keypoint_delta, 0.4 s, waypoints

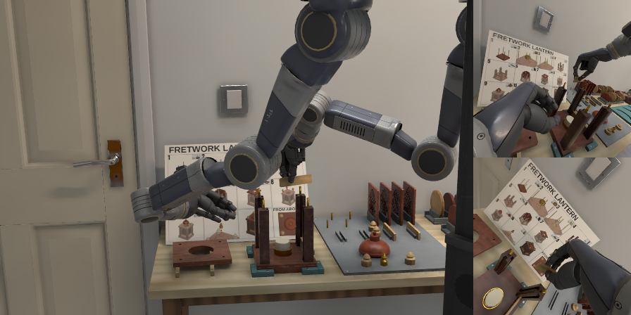R 132 384 1498, 0 100 4, -35 -4 93, 1, tips 15 39 124, 24 54 125, 6 55 125, -10 42 56, -22 42 51. L -28 435 1368, 86 49 13, 2 22 -98, 11, tips 15 -34 124, 21 -60 126, 4 -60 125, -12 -60 122, -28 -62 109. Base. Camera 581, -1 21 98, 100 3 0

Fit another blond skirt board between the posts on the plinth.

R457487471495500503506501496t502514495i498491496m499493496r500500500l501499501 L500500500499499504499501495t500500500i500500500m500500500r500500500l500500500 B500500500
